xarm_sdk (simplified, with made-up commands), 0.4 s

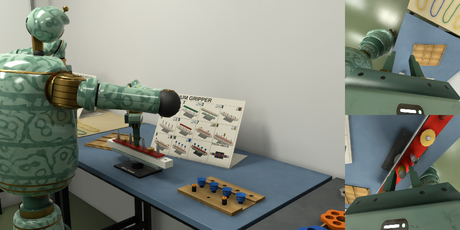R 394 -113 126, 1 0 -100, -66 -75 -1, 34. L 283 345 289, -1 -1 -100, 98 18 -1, 37. Base. Camera -465 -1359 586, 63 74 -23, 76 -65 -1
right.set_servo_cartesian([393.9, -113.0, 125.7, -179.5, -0.1, -41.1])
right.set_gripper_position(260)
left.set_servo_cartesian([283.3, 345.0, 289.1, -179.5, 0.2, 100.2])
left.set_gripper_position(285)
base.move(0.0, 0.0, 0.0)

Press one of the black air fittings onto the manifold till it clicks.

right.set_servo_cartesian([394.1, -138.5, 178.4, -179.5, -0.2, -44.1])
right.set_gripper_position(283)
left.set_servo_cartesian([283.1, 345.1, 289.2, -179.5, 0.2, 100.2])
